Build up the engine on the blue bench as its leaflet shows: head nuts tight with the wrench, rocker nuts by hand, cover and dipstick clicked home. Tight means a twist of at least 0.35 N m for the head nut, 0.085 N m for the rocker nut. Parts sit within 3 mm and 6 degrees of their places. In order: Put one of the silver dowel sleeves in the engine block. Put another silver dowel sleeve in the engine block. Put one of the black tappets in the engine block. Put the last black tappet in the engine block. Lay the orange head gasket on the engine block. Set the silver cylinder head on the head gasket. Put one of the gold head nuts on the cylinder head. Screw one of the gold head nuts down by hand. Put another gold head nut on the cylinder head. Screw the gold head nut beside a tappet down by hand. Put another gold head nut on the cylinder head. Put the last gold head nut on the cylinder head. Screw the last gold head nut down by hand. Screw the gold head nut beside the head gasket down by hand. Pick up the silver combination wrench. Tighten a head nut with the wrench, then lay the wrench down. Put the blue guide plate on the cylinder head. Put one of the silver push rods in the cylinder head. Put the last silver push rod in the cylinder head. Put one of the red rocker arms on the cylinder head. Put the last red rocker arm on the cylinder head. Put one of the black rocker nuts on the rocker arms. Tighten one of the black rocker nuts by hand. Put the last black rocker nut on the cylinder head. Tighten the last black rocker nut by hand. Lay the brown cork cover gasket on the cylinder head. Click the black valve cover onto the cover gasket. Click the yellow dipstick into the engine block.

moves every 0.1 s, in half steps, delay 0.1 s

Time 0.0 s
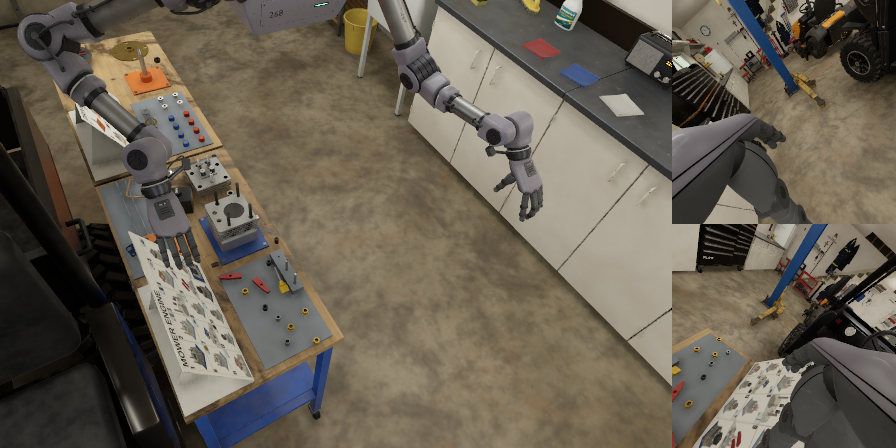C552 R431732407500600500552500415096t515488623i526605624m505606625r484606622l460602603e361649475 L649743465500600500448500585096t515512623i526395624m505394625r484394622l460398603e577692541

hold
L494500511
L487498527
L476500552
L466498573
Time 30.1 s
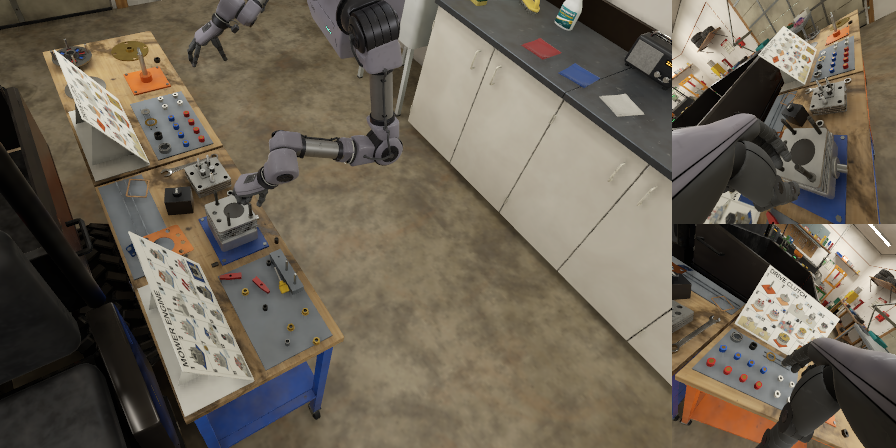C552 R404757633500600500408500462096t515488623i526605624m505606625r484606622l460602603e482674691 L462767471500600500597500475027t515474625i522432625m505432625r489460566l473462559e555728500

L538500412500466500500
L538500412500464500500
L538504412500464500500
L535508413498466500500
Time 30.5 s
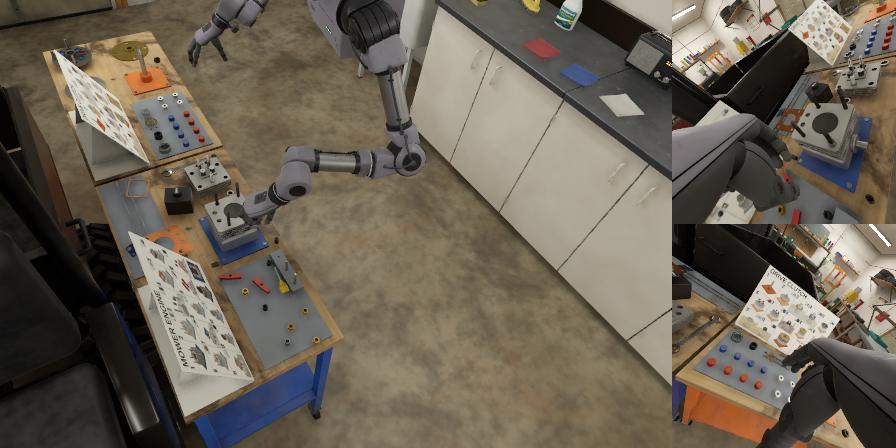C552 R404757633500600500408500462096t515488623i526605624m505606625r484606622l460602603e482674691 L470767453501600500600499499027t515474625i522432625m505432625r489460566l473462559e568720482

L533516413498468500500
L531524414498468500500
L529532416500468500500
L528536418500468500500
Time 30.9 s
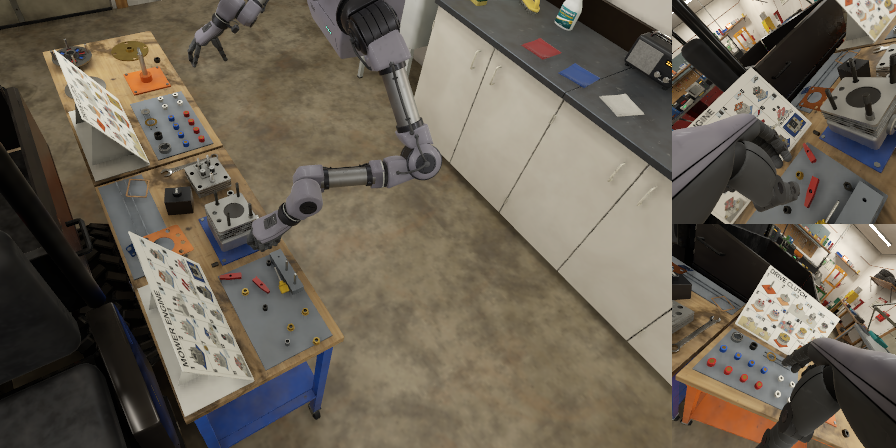C552 R404757632500600500408500462096t515488623i526605624m505606625r484606622l460602603e482674691 L477771435501600500597499522027t515474625i522432625m505432625r489460566l473462559e575711469

L529536416498468500500
L527536416498468500500
L527538416498468500500
L527538416498470500500
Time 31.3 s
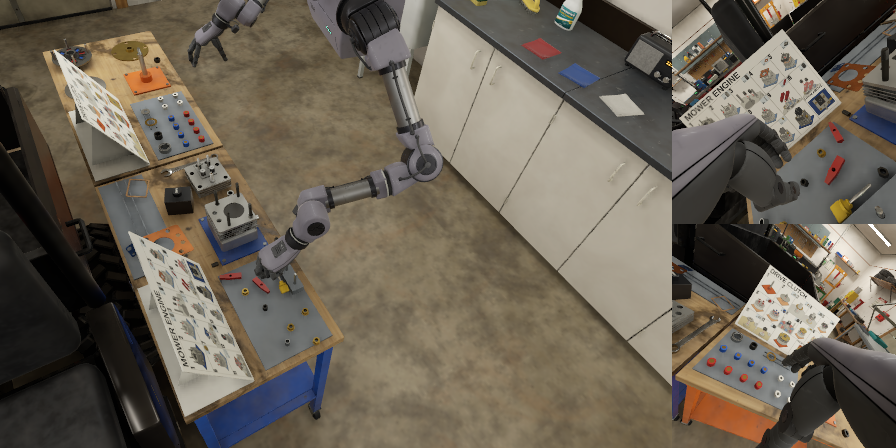C552 R404757633500600500408500462096t515488623i526605624m505606625r484606622l460602603e482674691 L483778418500600501590500544027t515474625i522432625m505432625r489460566l473462559e575708464

L528538418498470500500
L528536418498470500500
L527538416498468498500
L526536419498470498500
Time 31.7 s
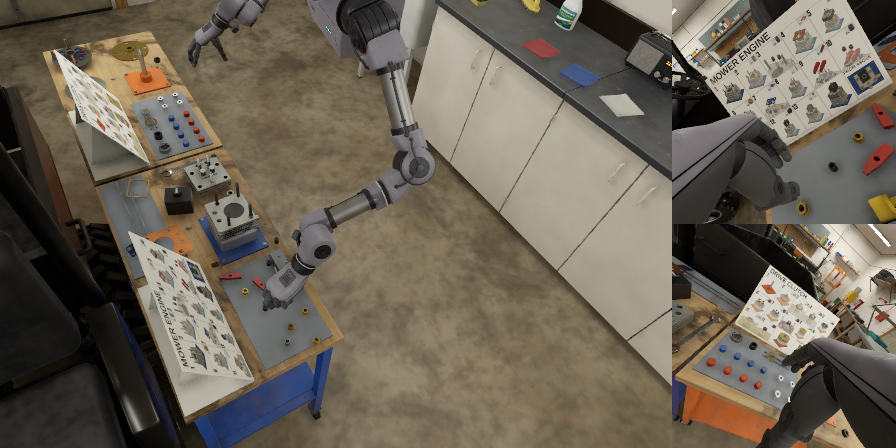C552 R404757633500600500408500462096t515488623i526605624m505606625r484606622l460602603e482674691 L489787398500600500577500564027t515474625i522432625m505432625r489460566l473462559e568710461

L524544421500470498500
L522552430500474500500
L514562452498482500500
L507568476498490498500
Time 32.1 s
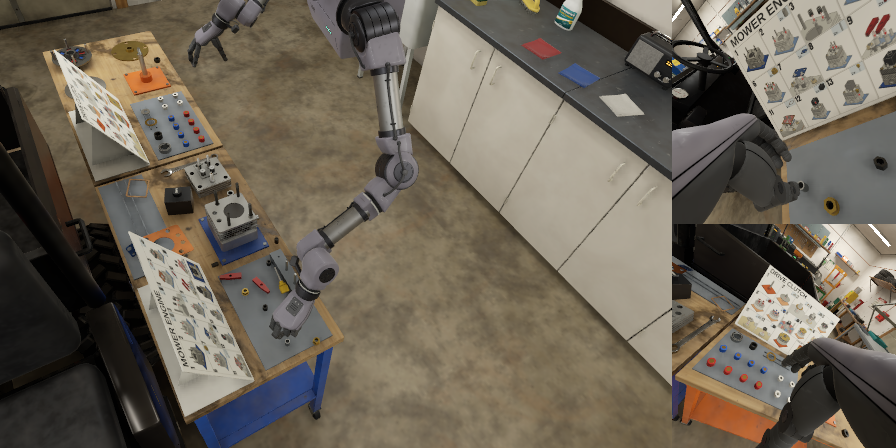C552 R404757633500600500408500462096t515488623i526605624m505606625r484606622l460602603e482674691 L494795385500600501565500576027t515474625i522432625m505432625r489460566l473462559e559712460

L501560494
L496542501
L497522503
hold
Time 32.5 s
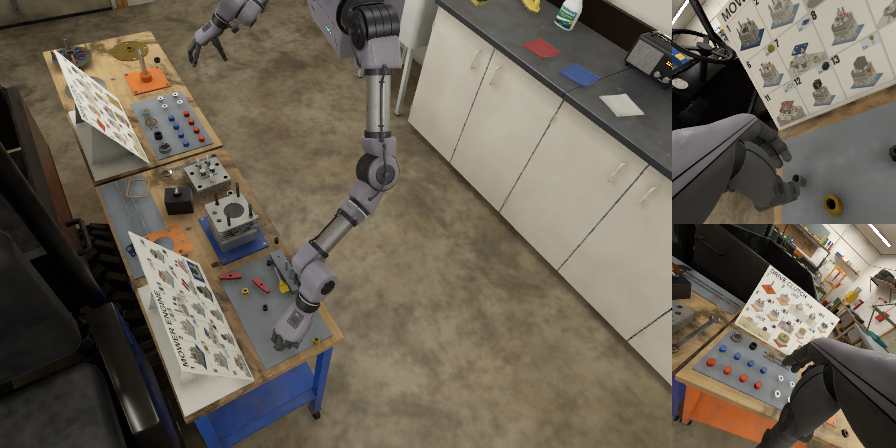C552 R404757633500600500408500462096t515488623i526605624m505606625r484606622l460602603e482674691 L494805383500600500563500578027t515474625i522432625m505432625r489460566l473462559e547716461

L500502502
hold
hold
L500506500
L500514502
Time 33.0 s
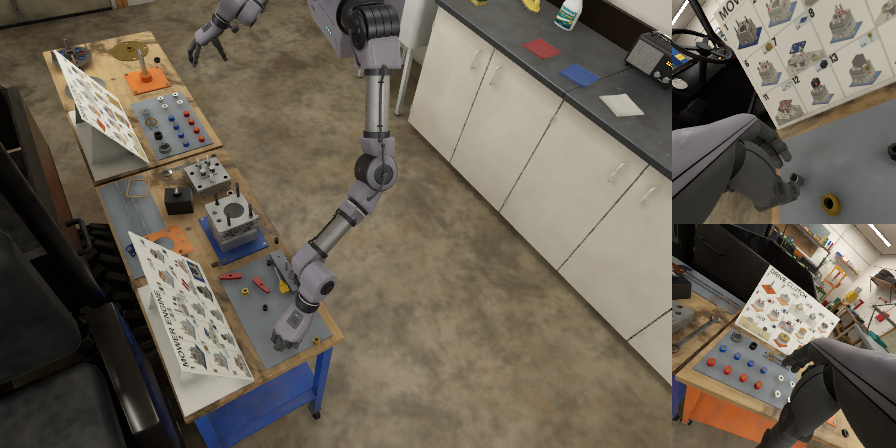C552 R404757633500600500408500462096t515488623i526605624m505606625r484606622l460602603e482674691 L494806383500600500563500578027t515474625i522432625m505432625r489460566l473462559e546717461

L498522502
L498526502
L500522500
L500514500
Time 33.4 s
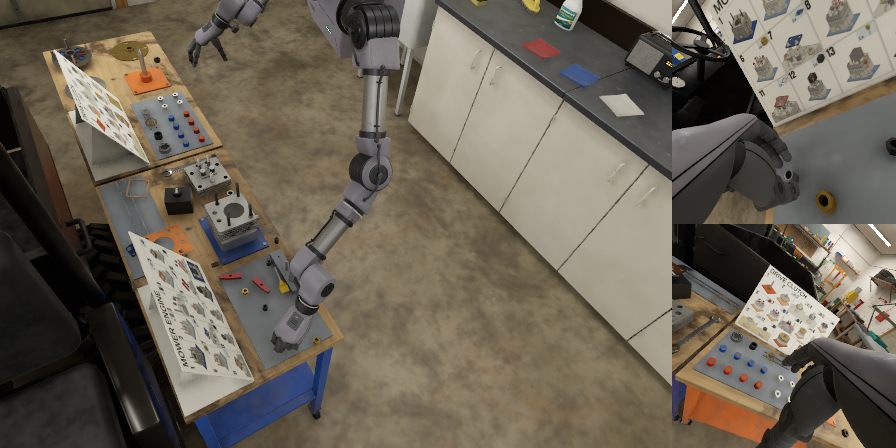C552 R404757633500600500408500462096t515488623i526605624m505606625r484606622l460602603e482674691 L494810383500600500563500578027t515474625i522432625m505432625r489460566l473462559e542717462

hold
L500504500
hold
L500500500
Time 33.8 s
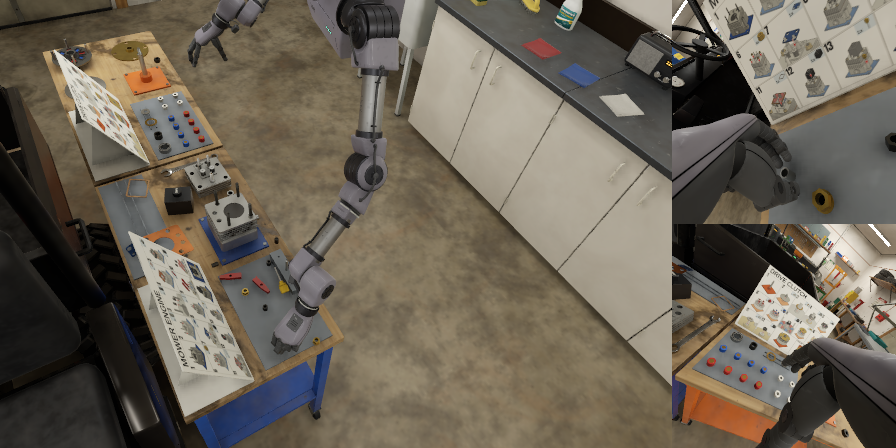C552 R404757633500600500408500462096t515488623i526605624m505606625r484606622l460602603e482674691 L494812383500600500563500578027t515474625i522432625m505432625r489460566l473462559e539717461

hold
hold
Lt500497500m500501501
Lt500494500i500503501m500504501
Lm500505500
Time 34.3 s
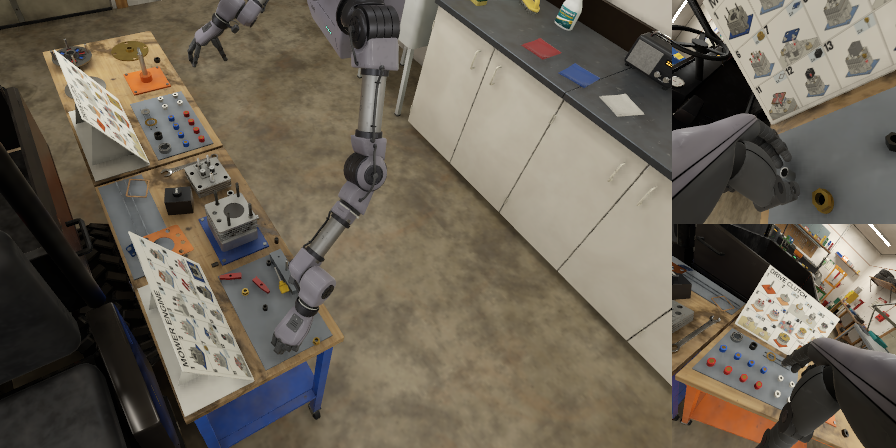C552 R404757633500600500408500462096t515488623i526605624m505606625r484606622l460602603e482674691 L494812383500600500563500578026t515473625i522432625m505432625r489460566l473462559e539717461

Lt500495499i500504500m500506499
Lt500495500i499506500m500506500
Lt500495500i499506500m500505500
Li499505500m500505500
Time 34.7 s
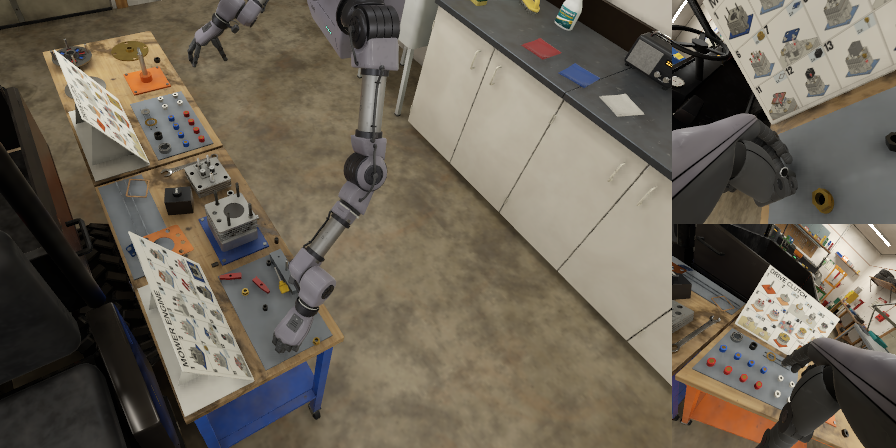C552 R404757633500600500408500462096t515488623i526605624m505606625r484606622l460602603e482674691 L494812383500600500563500578014t515467624i522437625m505439625r489460566l473462559e539717461

Lt500500499i499506500m500501500
Lt500501500i499506500
Li499506500
Lt500495499i500502499m500503499
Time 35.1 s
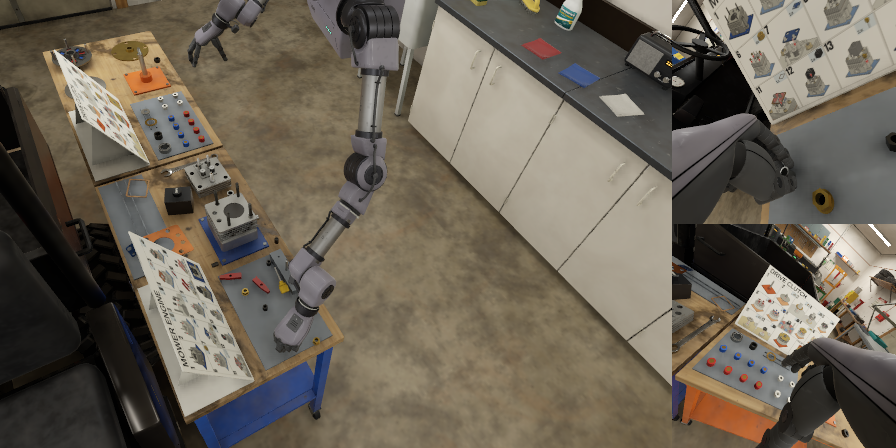C552 R404757633500600500408500462096t515488623i526605624m505606625r484606622l460602603e482674691 L494812383500600500563500578009t515466624i521443626m505441626r489460566l473462559e539717461

Lt501488497i500503498m500505498r500500498l500500499
Lt501489497i500501498r500500497l500500497
L500498500t501489496i500504498m500506497
L500482500t501488496i500505498m500507497r500500497
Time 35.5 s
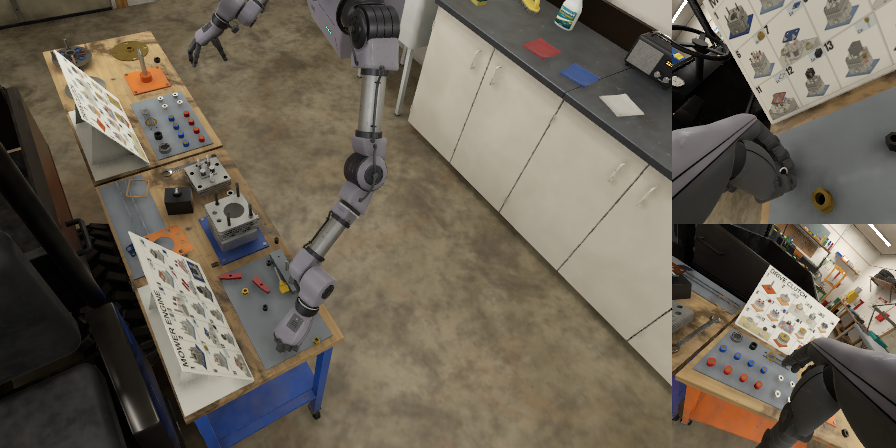C552 R404757633500600500408500462096t515488623i526605624m505606625r484606622l460602603e482674691 L494812383500600500563500578006t515464624i521445625m505442626r489460564l473462558e539717461

L500460502t501489496r500500497l500500498
L498438509500504500500l500500498
L490426522500510500500t501489496r500500497l500500498
L477430544500520502500t501487496i500506498m500509496l500499498
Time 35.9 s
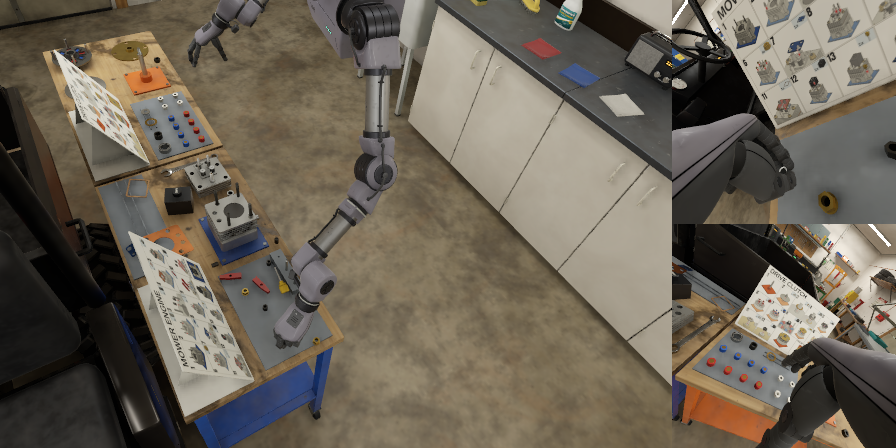C552 R404757633500600500408500462096t515488623i526605624m505606625r484606622l460602603e482674691 L494805384501600500563500577005t515463624i521445625m505442626r489460560l473462555e548717462

L468444562502528502500t501486495i499507498r500499497l500499498
L464450573502532500500t501485494m500510495l500499498
L463452575502532500500l500499498
L463452575500534500500r500499499
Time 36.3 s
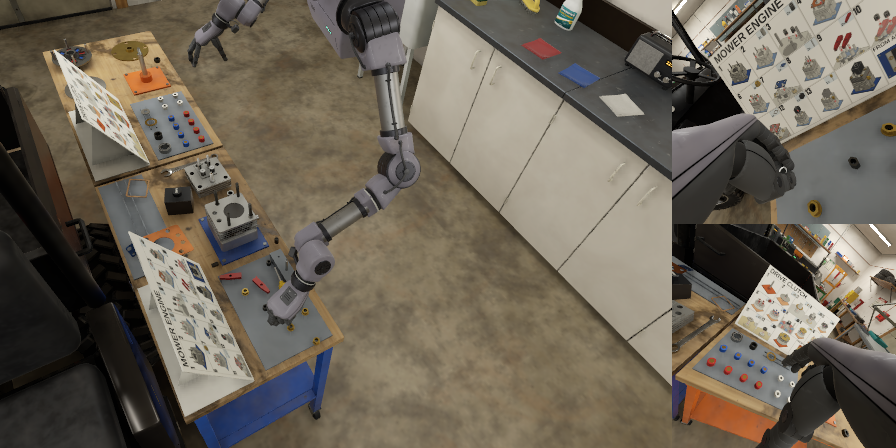C552 R404757633500600500408500462096t515488623i526605624m505606625r484606622l460602603e482674691 L488792395501600500576500565004t515463624i521446625m505442626r488459557l473461553e562713463

L463452575502534502500
L463452575502534502500
L464452573502534500500t501485495r500499499l500499499
L463452573502534500500
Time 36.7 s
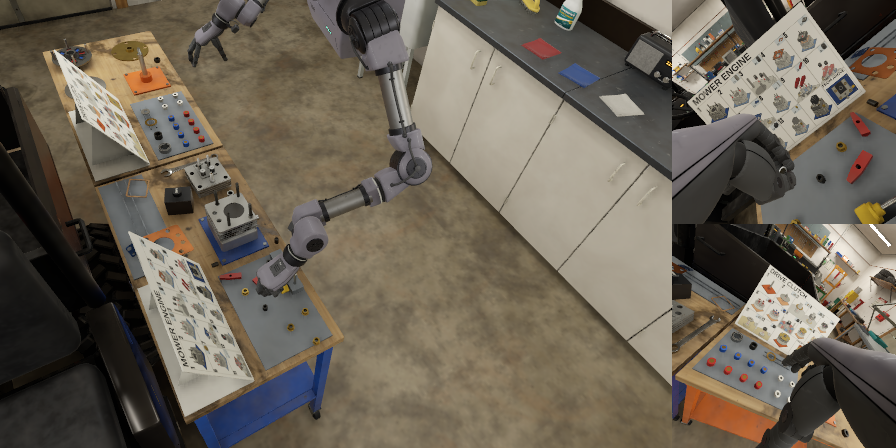C552 R404757633500600500408500462096t515488623i526605624m505606625r484606622l460602603e482674691 L481782411500600499589500546004t516463623i521446625m505442625r488458556l472460551e569711463

L462450572502534502500
L462452572502534502500
L464452573500534500500
L461456576500534500500
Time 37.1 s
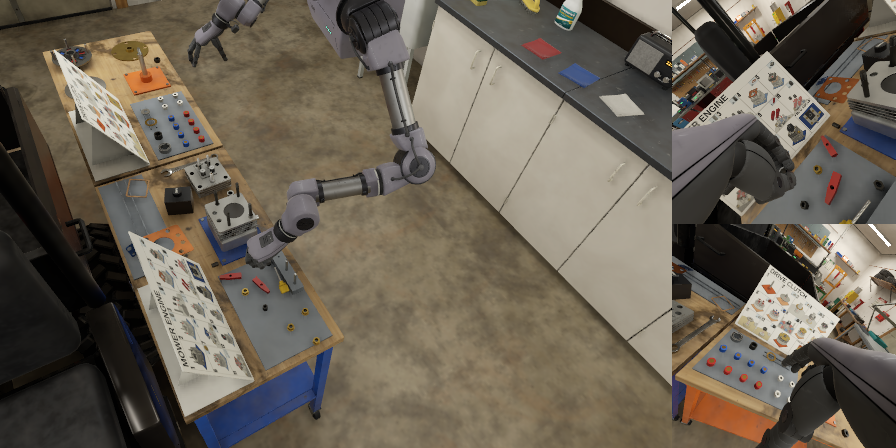C552 R404757633500600500408500462096t515488623i526605624m505606625r484606622l460602603e482674691 L473772426500600499597500524004t515463624i521446625m505442625r488457556l472459550e570710464

L459460576502534500500
L453472578502532500500
L449482578502532500500
L443492580502532502500t500488496i500504498m500509496
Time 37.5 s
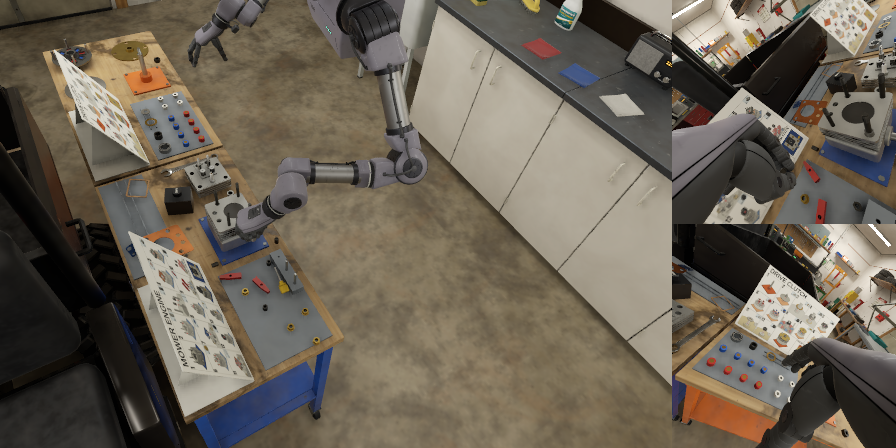C552 R404757632500600500408500462096t515488623i526605624m505606625r484606622l460602603e482674691 L466764441501600499600499501004t515463624i521446625m505442625r488457556l472459550e565716469

L445496575502530500500t500489496m500508496
L443500576500530500500t500490497i500503499
L443500576500530500500t500489496
L445500575502530500500t500490497i500503499
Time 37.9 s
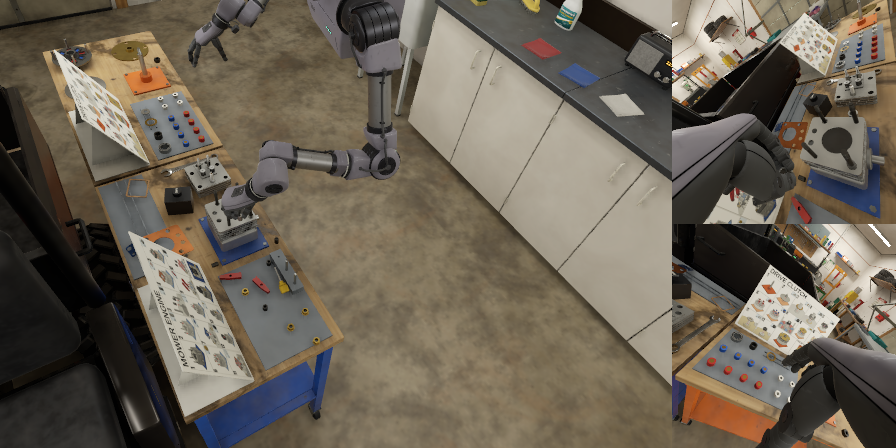C552 R404757633500600500408500462096t515488623i526605624m505606625r484606622l460602603e482674691 L454763457500600499598500479004t515463624i521446625m505442625r488457556l472459550e549727484

L445500575502530500500
L443502578500528500500
L446506575500526500500
L451512568500524500500m500507497
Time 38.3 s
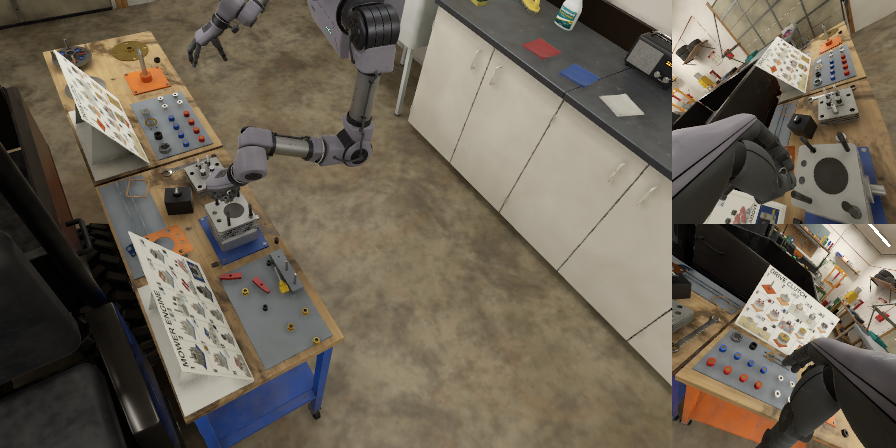C552 R404757633500600500408500462096t515488623i526605624m505606625r484606622l460602603e482674691 L442763473500600500591500459005t515464624i521446625m505442625r488457556l472459550e531730501

L457518556500520500500
L468520542500514500500
L479516527500508500500
L491510514500504500500
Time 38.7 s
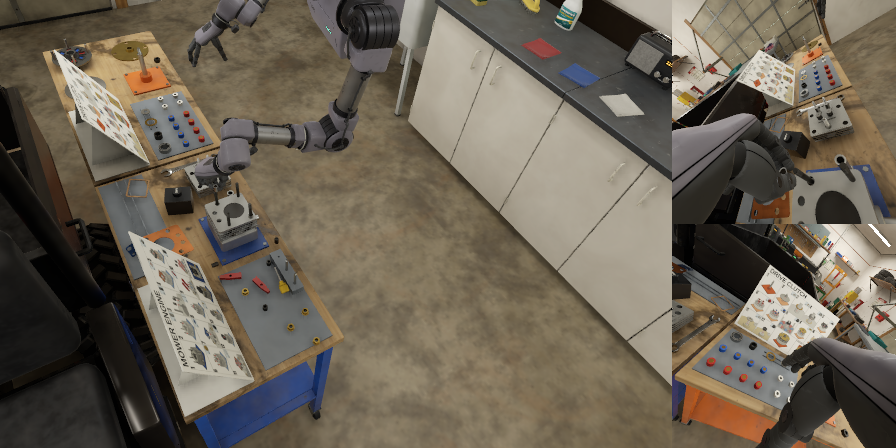C552 R404757633500600500408500462096t515488623i526605624m505606625r484606622l460602603e482674691 L433766485500600500584500446005t515464624i521446625m505442625r488457556l472459550e519729512

L497502505500502500500
hold
hold
L500502498
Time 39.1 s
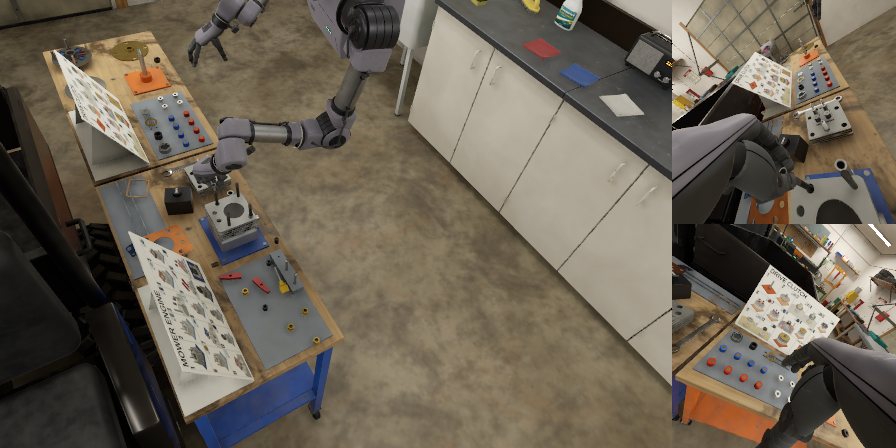C552 R404757633500600500408500462096t515488623i526605624m505606625r484606622l460602603e482674691 L432767487500600500583500444005t515464624i521446625m505442625r488457556l472459550e518729513

L502504498
L502506498
L500508500
L500510500
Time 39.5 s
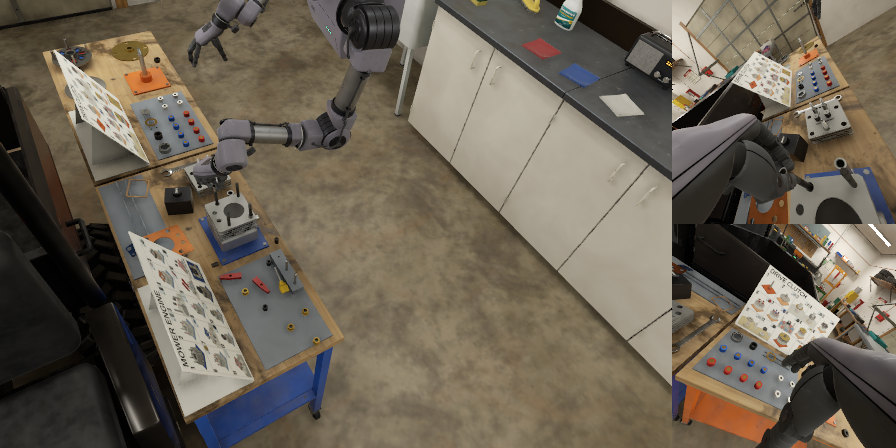C552 R404757633500600500408500462096t515488623i526605624m505606625r484606622l460602603e482674691 L432768487500600500583500444005t515464624i521446625m505442625r488457556l472459550e518729513

L500508500
L500508500
L500508500
L500508500
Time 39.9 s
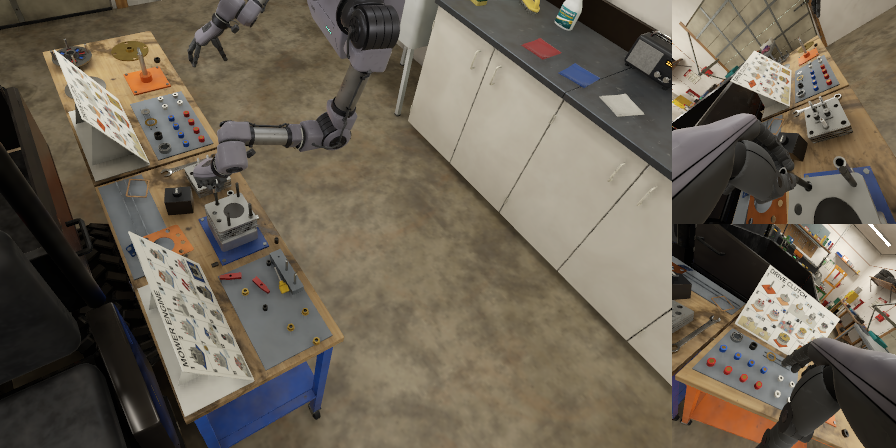C552 R404757633500600500408500462096t515488623i526605624m505606625r484606622l460602603e482674691 L432770487500600500583500444005t515464624i521446625m505442625r488457556l472459550e518729513

L500506500
hold
hold
hold
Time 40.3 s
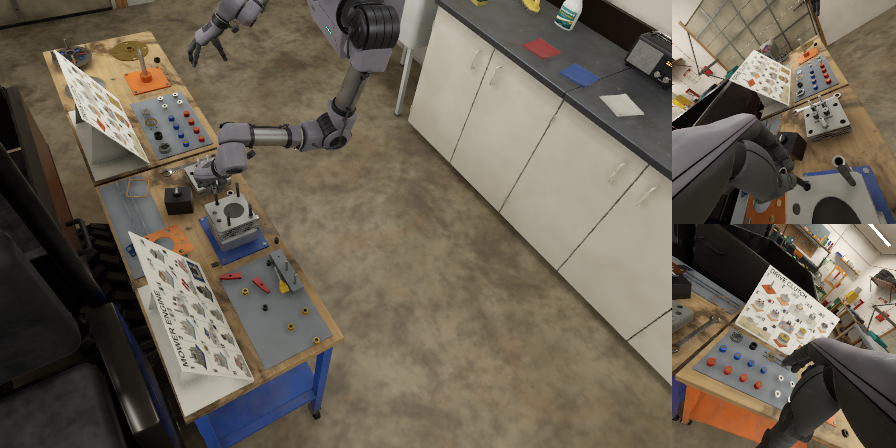C552 R404757633500600500408500462096t515488623i526605624m505606625r484606622l460602603e482674691 L432771487500600500583500444005t515464624i521446625m505442625r488457556l472459550e518729513

L500504500t499489496i500502499m500508496
L500508500
L502514500
L500518498
L500522498
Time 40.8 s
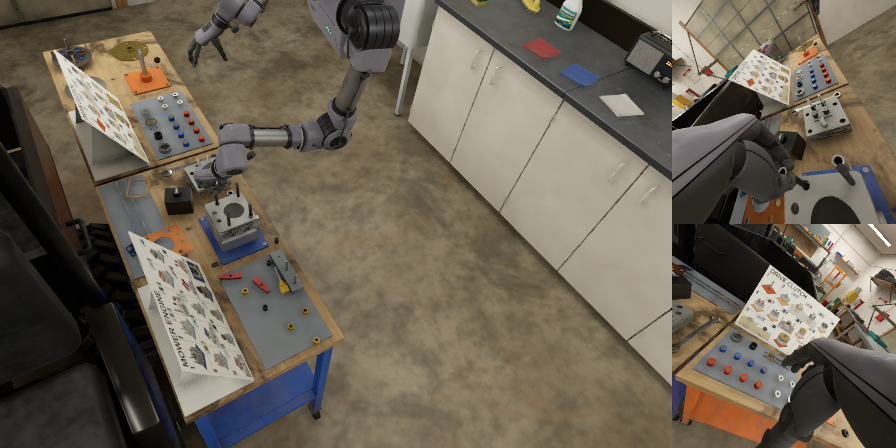C552 R404757633500600500408500462096t515488623i526605624m505606625r484606622l460602603e482674691 L432773487500600500583500444005t515463624i521446625m505442625r488457556l472459550e519729513

L500524498
L500522498
L500522498t500488496i500503499m500510495
L500522498t500490497m500509496
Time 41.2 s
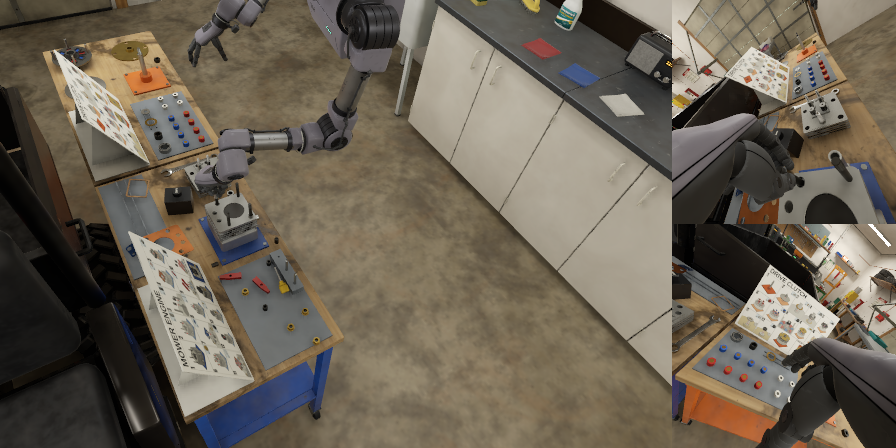C552 R404757633500600500408500462096t515488623i526605624m505606625r484606622l460602603e482674691 L432777487500600500583500444005t515463624i521445625m505442625r488457556l472459550e519729512

L500522498t500488496
L500522498t500490497i500502500
L500522500t500489496i500503499
L500520500t500490497
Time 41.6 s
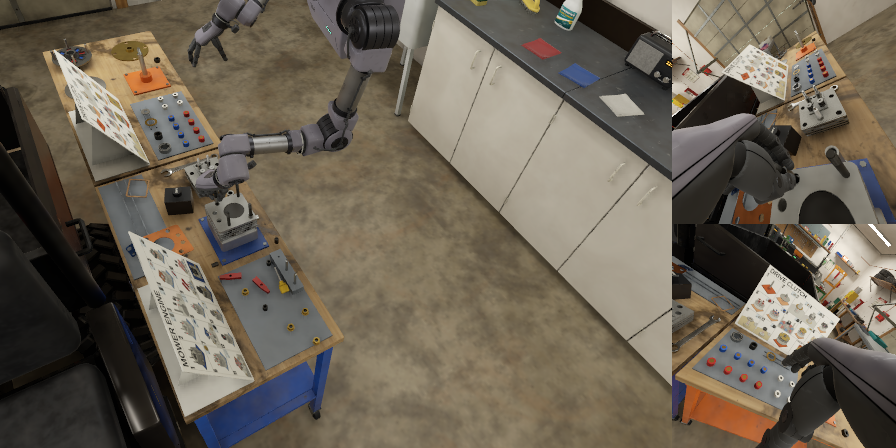C552 R404757633500600500408500462096t515488623i526605624m505606625r484606622l460602603e482674691 L432782487500600500583500444005t515463624i521445625m505442625r488457556l472459550e519729511

L500516500
L500512498i500502500
L500508498
hold
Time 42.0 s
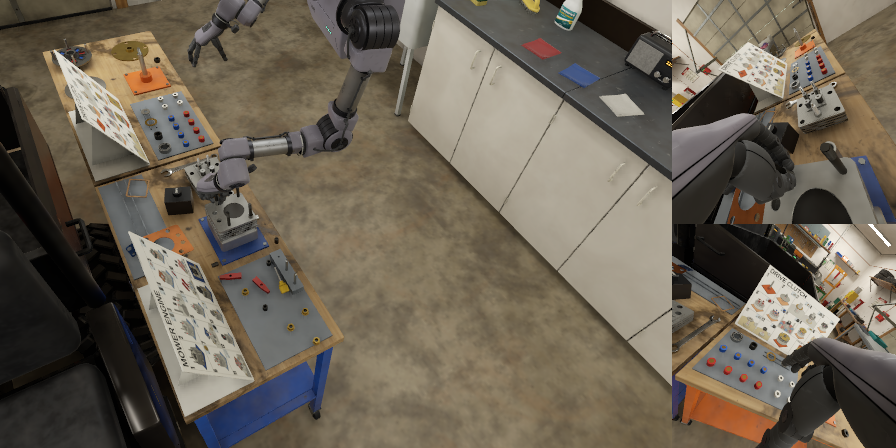C552 R404757633500600500408500462096t515488623i526605624m505606625r484606622l460602603e482674691 L432785487500600500583500444005t515463624i521445625m505442625r488457556l472459550e519729511

L500502500
Lt500489496i500503499
Lt500487495i500504498m500510495
Lt500492497i500502499m500507497
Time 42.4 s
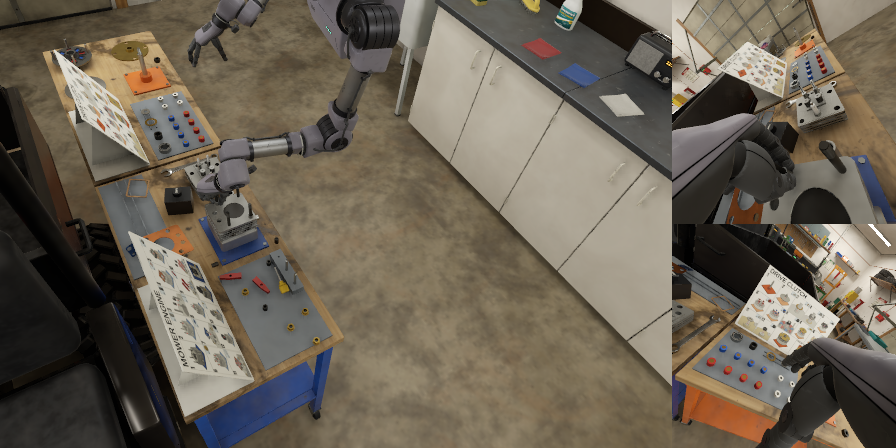C552 R404757633500600500408500462096t515488623i526605624m505606625r484606622l460602603e482674691 L432786487500600500583500444005t515463624i521445625m505442625r488457556l472459550e519729511

Lt500498499i500501500m500502499
Lt500501500i500499500m500499500
Li500499500
Lt500501500i500499500m500499500
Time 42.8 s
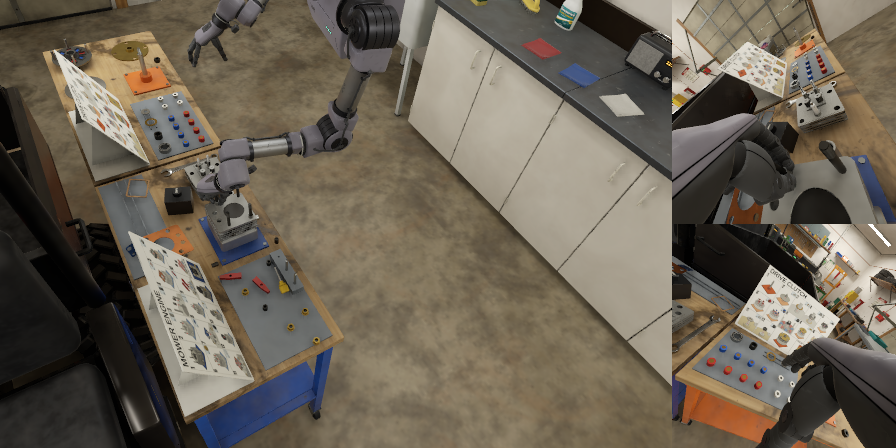C552 R404757633500600500408500462096t515488623i526605624m505606625r484606622l460602603e482674691 L432786487500600500583500444006t515465624i521445625m505441625r488457556l472459550e519729511

Li500498500
Lt500503500i500496500m500497500
Lt500507500i501490500m500493499r500501503l500501503
Lt500509500i501488500m500491500r500502506l501502505
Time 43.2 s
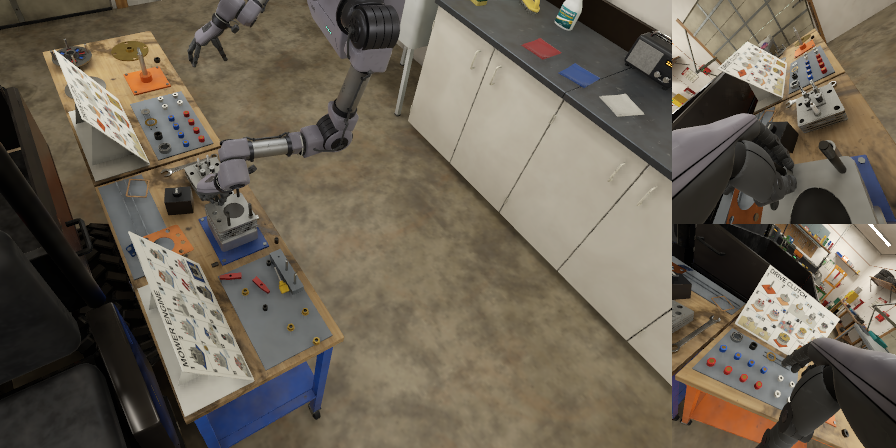C552 R404757633500600500408500462096t515488623i526605624m505606625r484606622l460602603e482674691 L432786487500600500583500444010t515466624i521443625m505439625r488457556l472459550e519729511

Lt500506500i501492500m500495500r500502508l501502506
Ll500502505
Lr500500504l500501504
hold
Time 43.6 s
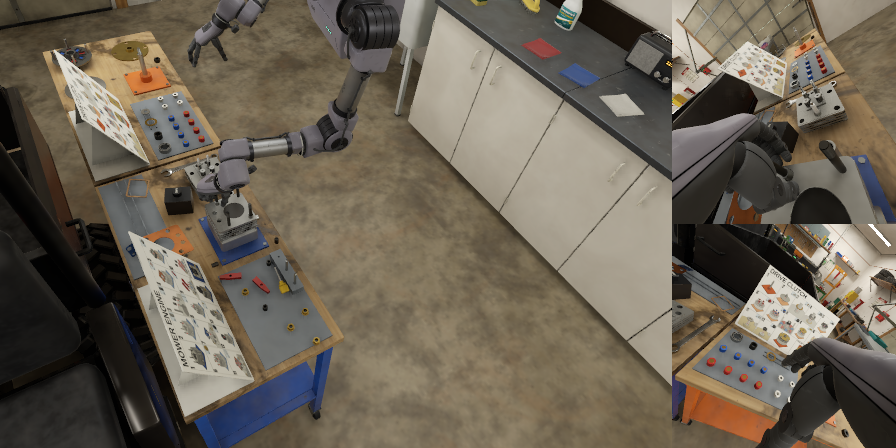C552 R404757633500600500408500462096t515488623i526605624m505606625r484606622l460602603e482674691 L432786487500600500583500444027t515474624i522432625m505432625r489460563l473462557e519729511

Lr500500502
Ll500500501
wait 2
L500488500
L500472500
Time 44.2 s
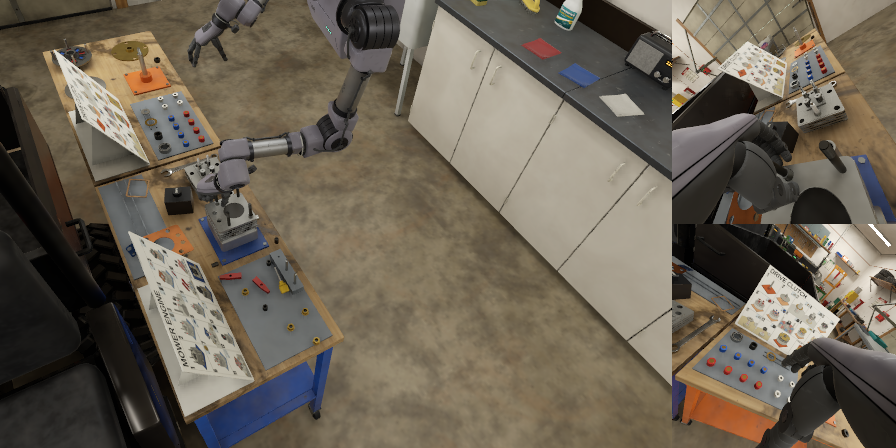C552 R404757633500600500408500462096t515488623i526605624m505606625r484606622l460602603e482674691 L432786487500600500583500444027t515474624i522432625m505432625r489460566l473463559e519729511

L500454500
L500444500
L500436500
L500438500
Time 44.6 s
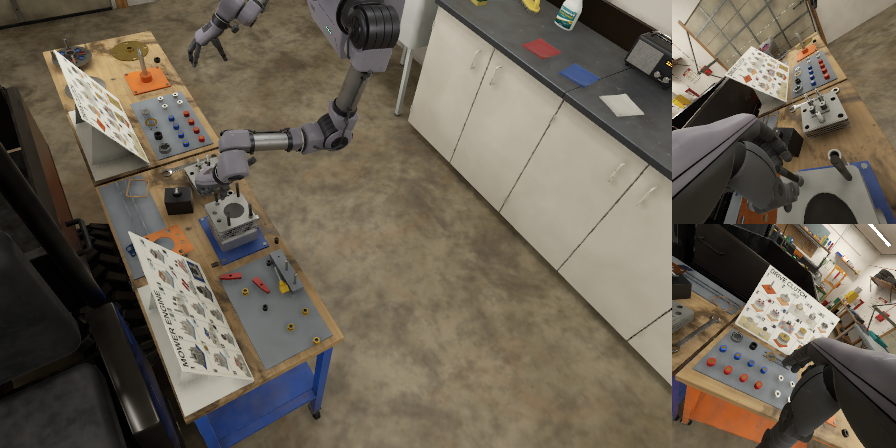C552 R404757633500600500408500462096t515488623i526605624m505606625r484606622l460602603e482674691 L432776487500600500583500444027t515474624i522432625m505432625r489460566l473463560e519729512

L500452500
L500470500
hold
L500496500
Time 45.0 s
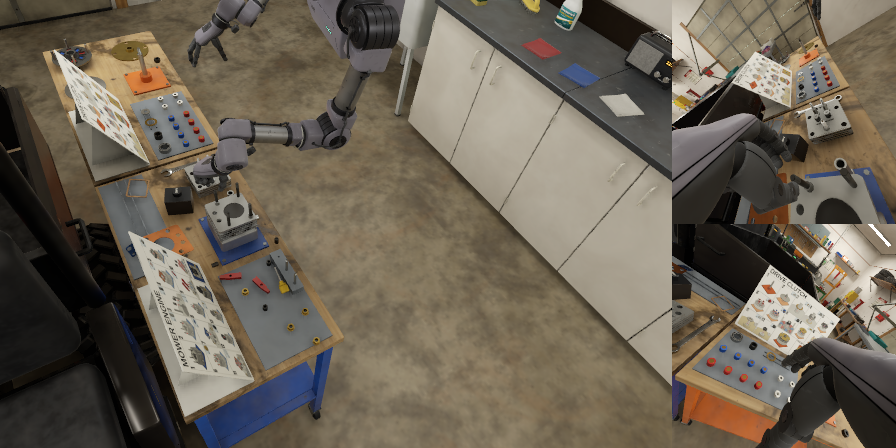C552 R404757633500600500408500462096t515488623i526605624m505606625r484606622l460602603e482674691 L432767487500600500583500445027t515474624i522432625m505432625r489460566l473463560e518729513

hold
hold
L510500498500492500500
L523498493500484500500
L539498492500476500500
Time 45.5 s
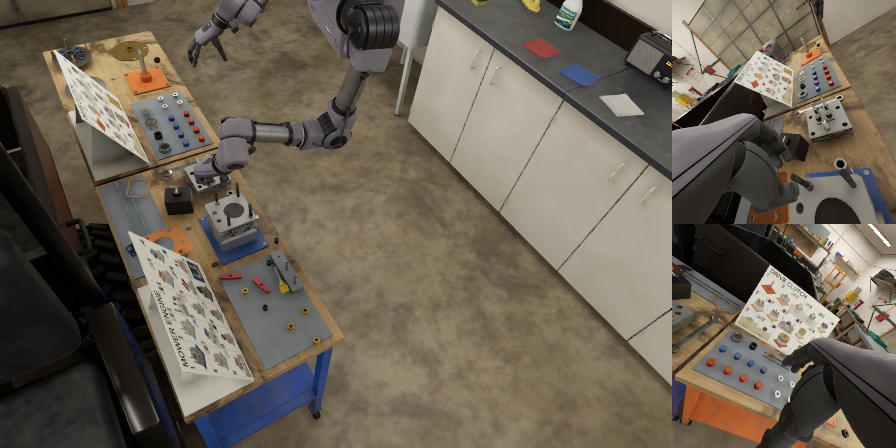C552 R404757633500600500408500462096t515488623i526605624m505606625r484606622l460602603e482674691 L433767487500600500585500447027t515474624i522432625m505432625r489460566l473463560e519729513

L550496487500470500500
L554498486500466500500
L554498484500464500500
L556496486500464500500
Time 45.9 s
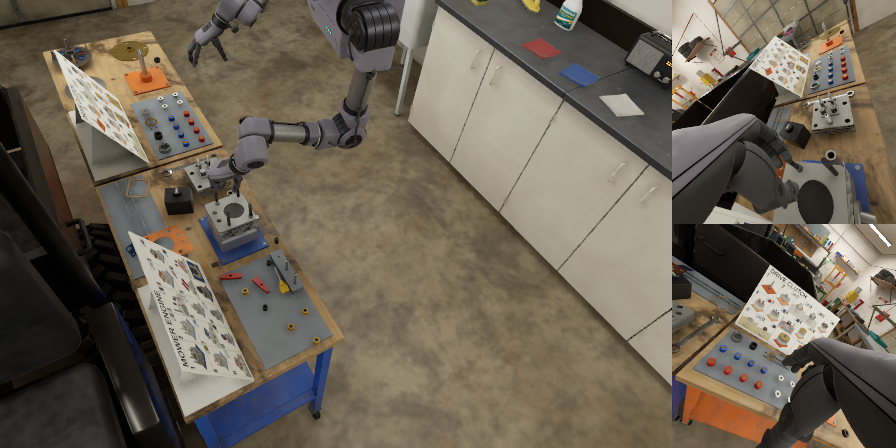C552 R404757633500600500408500462096t515488623i526605624m505606625r484606622l460602603e482674691 L444766484500600500595500467027t515474624i522432625m505432625r489460566l473463560e530730517

L556496486500466500500
L556498486500466500500
L556500486500466500500
L552504487500466498500
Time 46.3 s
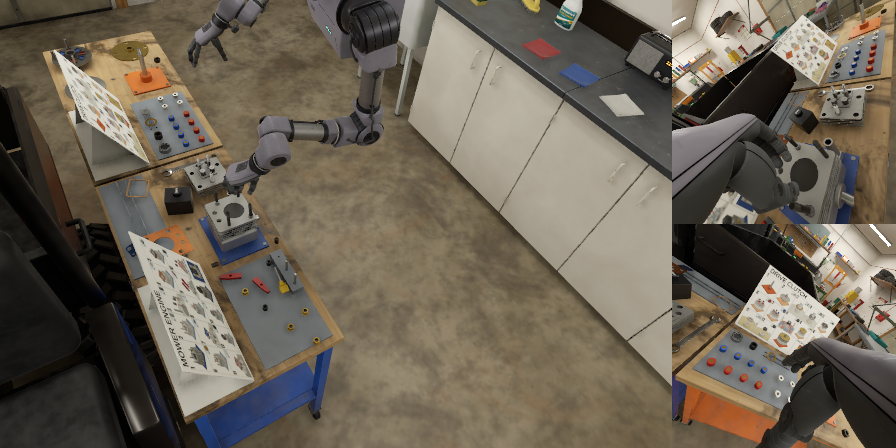C552 R404757633500600500408500462096t515488623i526605624m505606625r484606622l460602603e482674691 L455766481500600500600500492027t515474624i522432625m505432625r489460566l473463560e543730521

L552510487500464498500
L547518488500464500500
L547522488498466500500
L545526488498466500500
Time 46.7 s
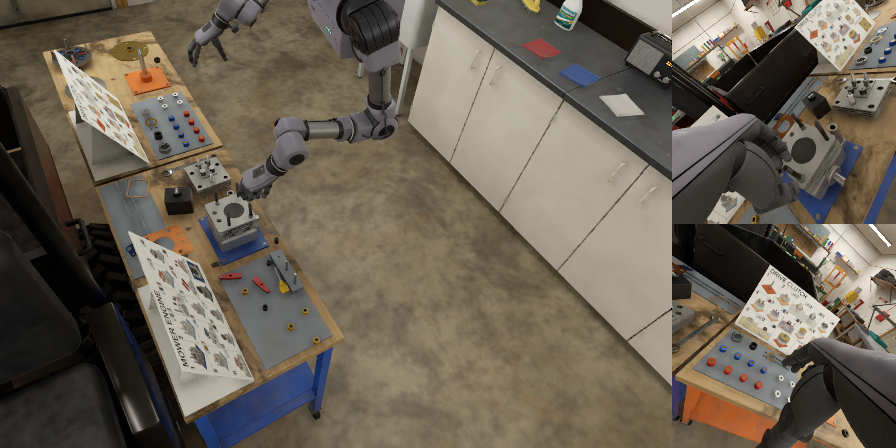C552 R404757633500600500408500462096t515488623i526605624m505606625r484606622l460602603e482674691 L466768478500600500599500517027t515474624i522432625m505432625r489460566l473463560e554727526

L545526488500466500500
L545524488500466500500
L547526488500464498500
L543528491500464498500
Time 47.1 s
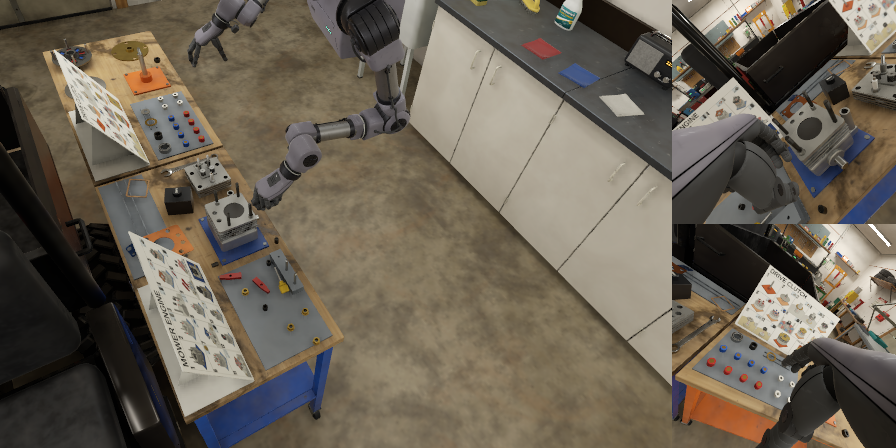C552 R404757632500600500408500462096t515488623i526605624m505606625r484606622l460602603e482674691 L475773476500600500591500541027t515474624i522432625m505432625r489460566l473463560e563724530

L539536492498466500500
L525558493498470500500
L509580494500476500500
L493588495500480500500
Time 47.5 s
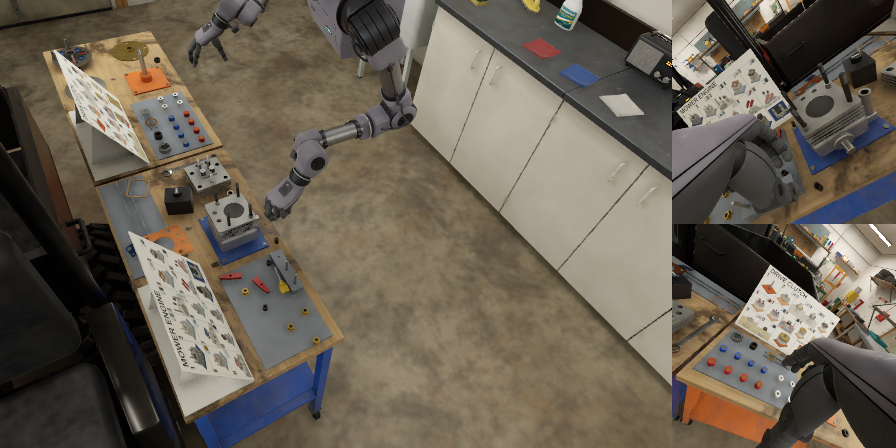C552 R404757633500600500408500462096t515488623i526605624m505606625r484606622l460602603e482674691 L482783474500600500579500561027t515474624i522432625m505432625r489460566l473463560e567721533

L491588494498484500500
L489582498498486500500
L491572498500488500500
L494554499500490500500
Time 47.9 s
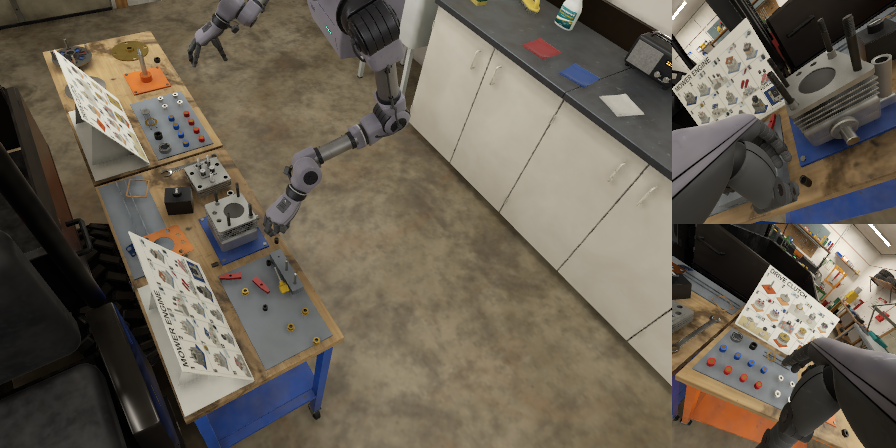C552 R404757633500600500408500462096t515488623i526605624m505606625r484606622l460602603e482674691 L480800473500600500572500569027t515474624i522432625m505432625r489460566l473463560e563724530

L495538497500494500500
L498520498
hold
hold
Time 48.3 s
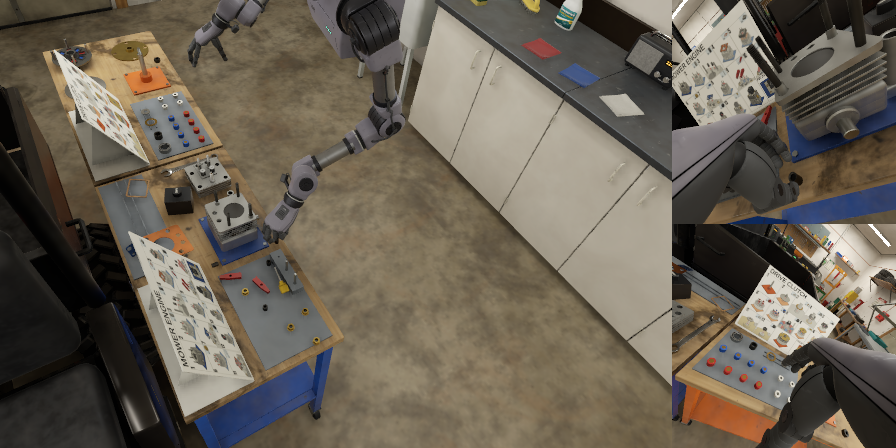C552 R404757633500600500408500462096t515488623i526605624m505606625r484606622l460602603e482674691 L479807473500600500569500572027t515474624i522432625m505432625r489460566l473463560e559725528

hold
L500506500
L500512500
L500520500
L498524500
